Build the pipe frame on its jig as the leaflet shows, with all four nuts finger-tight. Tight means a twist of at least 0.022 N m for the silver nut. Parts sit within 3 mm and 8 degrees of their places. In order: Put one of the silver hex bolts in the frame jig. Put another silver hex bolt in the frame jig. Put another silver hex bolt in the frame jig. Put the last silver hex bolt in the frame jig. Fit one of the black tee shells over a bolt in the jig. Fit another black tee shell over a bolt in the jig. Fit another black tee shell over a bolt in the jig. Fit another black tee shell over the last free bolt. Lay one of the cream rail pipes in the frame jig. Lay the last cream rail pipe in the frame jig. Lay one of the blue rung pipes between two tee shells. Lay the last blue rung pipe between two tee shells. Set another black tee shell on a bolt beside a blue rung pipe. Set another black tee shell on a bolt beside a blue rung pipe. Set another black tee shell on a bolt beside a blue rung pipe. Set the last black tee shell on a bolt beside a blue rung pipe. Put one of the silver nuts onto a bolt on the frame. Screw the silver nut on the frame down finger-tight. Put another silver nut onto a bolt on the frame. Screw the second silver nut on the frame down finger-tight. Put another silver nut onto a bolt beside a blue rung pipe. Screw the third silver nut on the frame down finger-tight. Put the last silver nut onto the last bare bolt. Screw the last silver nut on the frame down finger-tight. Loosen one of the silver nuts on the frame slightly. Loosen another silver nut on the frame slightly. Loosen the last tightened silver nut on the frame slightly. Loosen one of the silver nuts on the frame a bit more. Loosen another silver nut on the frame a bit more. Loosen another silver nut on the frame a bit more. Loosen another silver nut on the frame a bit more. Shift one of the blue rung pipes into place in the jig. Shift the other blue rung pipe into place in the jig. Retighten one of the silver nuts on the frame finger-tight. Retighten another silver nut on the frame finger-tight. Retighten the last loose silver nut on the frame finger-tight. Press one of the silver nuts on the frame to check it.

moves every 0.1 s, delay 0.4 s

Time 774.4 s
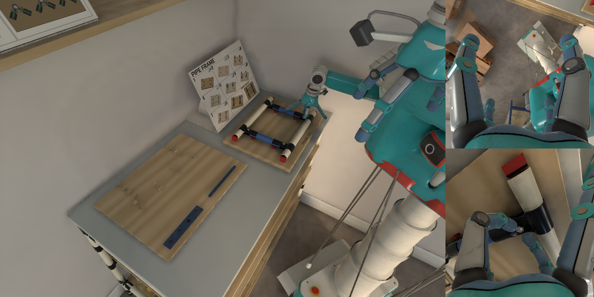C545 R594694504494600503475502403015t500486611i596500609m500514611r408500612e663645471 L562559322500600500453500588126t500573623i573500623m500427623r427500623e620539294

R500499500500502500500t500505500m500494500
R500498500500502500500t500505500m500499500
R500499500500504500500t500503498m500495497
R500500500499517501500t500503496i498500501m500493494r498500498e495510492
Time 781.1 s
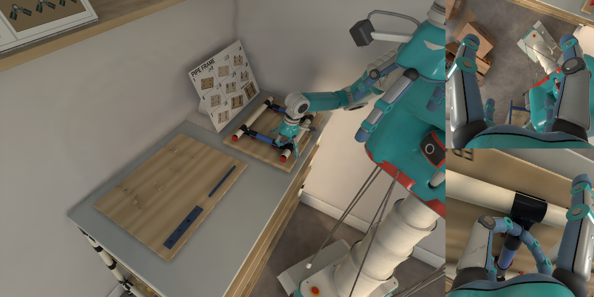C545 R563695453494600504408495462002t500493610i583500618m500509612r418500619e631653480 L562559322500600500453500588126t500573623i573500623m500427623r427500623e620539294

hold
R500499500t500511490m500480482
R500498500t500504497i501500500m500492495e498496505
R500497500500497500500t500499500i502500499m500501500e496489512
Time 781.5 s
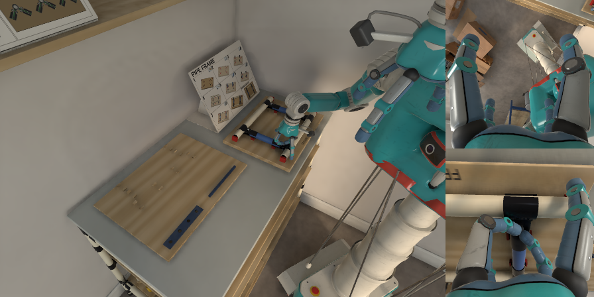C545 R563694453494600504403495475002t500493610i577500621m500509612r416500618e631654479 L562559322500600500453500588126t500573623i573500623m500427623r427500623e620539294

R500496500502478499500t500498500m500502500e491478524
R500495501503457498500t500496500m500504500
R500496501503448498500t500494500i506500496m500506500r496500497
R501498500503447498500i511500493r495500496
R501498500503447498500t500497500i513500492m500503499r491500493
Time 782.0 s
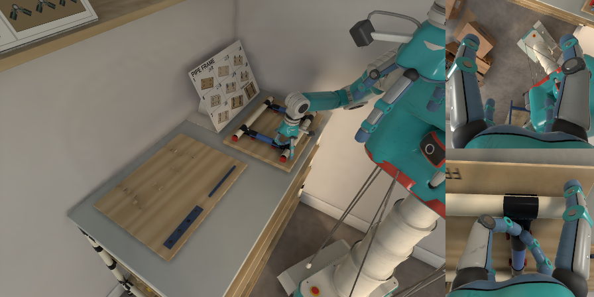C545 R563694453494600504405495468003t500493611i577500621m500509612r416500618e629649485 L562559322500600500453500588126t500573623i573500623m500427623r427500623e620539294

R501499500503447498500t500498501i512500492r491500493e483469518
R500500500503447498500i509500494r493500495
R500501500503450497500
R500500500501469498500r497500497e488484506
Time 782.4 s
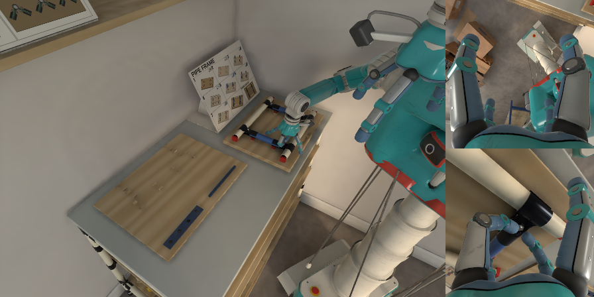C545 R563694453494600504455501411014t500487610i584500617m500514612r414500617e622634496 L562559322500600500453500588126t500573623i573500623m500427623r427500623e620539294

Ri501500499m500499500r496500497
Ri502500498
hold
Rt500504500m500496500
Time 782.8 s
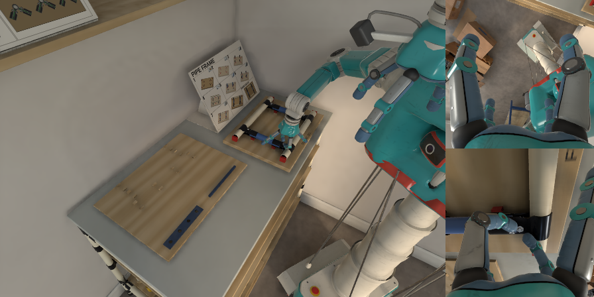C545 R563694453494600504528506404016t500486611i595500610m500515611r407500612e614623501 L562559322500600500453500588126t500573623i573500623m500427623r427500623e620539294

R501500501t500505500m500495500
R501501501t500505500m500495500
R501500501500502500500t500504500m500495500
R500500500500503500500t500504501m500495500
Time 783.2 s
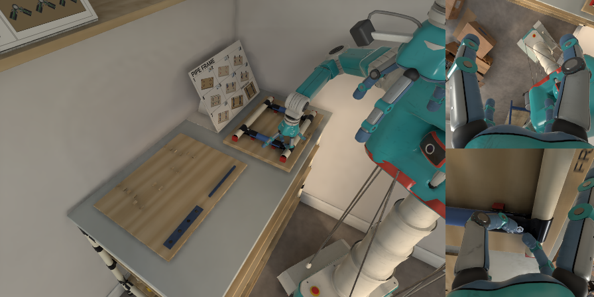C545 R563694453494600503531505405014t500487611i594500610m500514611r404500609e615623501 L562559322500600500453500588126t500573623i573500623m500427623r427500623e620539294

R500500500500504500500t500504501m500500499
R500500500500508501500t500502499m500494496
R500500500499522501500t500507493i499500500m500484487r503500503
R500500500498537501500t500512488i497500502m500476477r505500504
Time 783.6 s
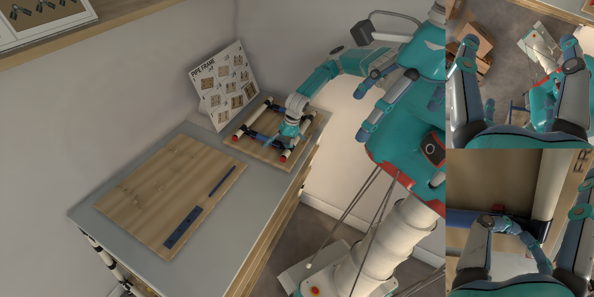C545 R563694453494600504529505404004t500493611i594500610m500510612r404500609e615624501 L562559322500600500453500588126t500573623i573500623m500427623r427500623e620539294

R500500500497544502500t500514486i495500504m500475475r505500504e518528486
R500499500497545502500i496500503r505500504
R501499501497545502500i497500502r505500504
R501499500498545502500t500514487i498500501r505500504
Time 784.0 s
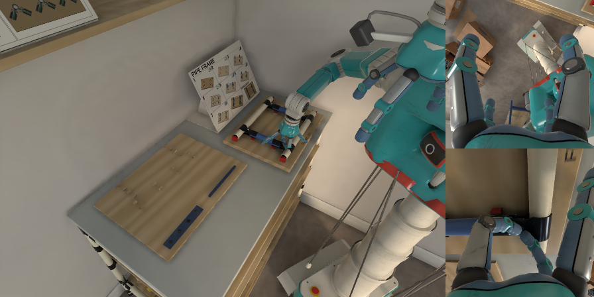C545 R563695453494600504497504400003t500493610i591500613m500510612r406500611e618629499 L562559322500600500453500588126t500573623i573500623m500427623r427500623e620539294

R501499500498545501500r506500504e513529478
R501499500497545501500
R501499499497545502500
R501499499498541502500i503500498r503500502
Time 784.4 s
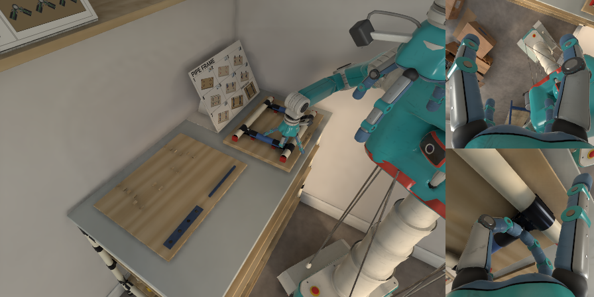C545 R562695453494600504435499424002t500494610i584500618m500509612r412500615e626640492 L562559322500600500453500588126t500573623i573500623m500427623r427500623e620539294

R500499500499526501500r504500502
hold
hold
Rt500511490i502500499m500480482
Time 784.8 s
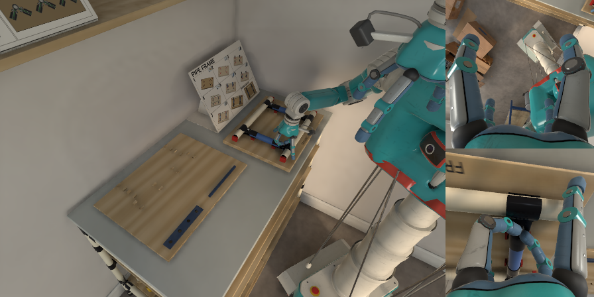C545 R563695453494600503402495480003t500493610i581500620m500510612r417500618e631652482 L562559322500600500453500588126t500573623i573500623m500427623r427500623e620539294

R500497502501496500500t500504497i501500500m500492495r499500500
R500496502502475499500t500499500m500501500
R500495502503453498500t500498500i499500500m500502500
R500495501503444498500t500496500m500504500
